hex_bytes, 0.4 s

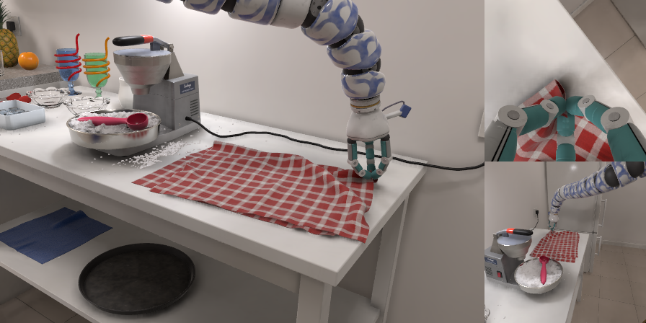R 294 366 907, 24 97 10, -21 15 -97, 1, tips 0 -7 147, 7 5 148, -8 5 146. Camera 406, 1 36 93, 100 -3 0

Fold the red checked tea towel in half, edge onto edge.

800800800800800800AA0800800800800800800800800800
